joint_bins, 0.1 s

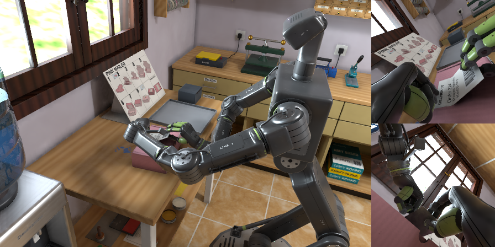R joints 46 15 -102 92 -69 -100 96, 497 -11 935, 97 -16 -20, 22 11 97, 6, tips 16 33 125, 22 55 125, 6 54 125, -11 49 120, -28 53 109. L joints 62 23 -68 61 -60 46 118, 591 -1 906, 5 -45 -89, -30 84 -44, 0, tips 21 -44 80, 17 -49 125, 6 -44 74, -10 -40 66, -22 -39 60. Torso joints 438. Base. Camera 141 1022 1644, 22 -83 -52, -96 -29 5

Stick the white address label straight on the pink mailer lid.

121 130 132 134 121 129 122 44 128 127 128 128 128 128 128 128 128 128 128 128 128 128 128 128 128 128 127 128 128 127 0 128 128 128 128 128 128 128 128 128 128 128 128 128 128 128 128 128 128 128
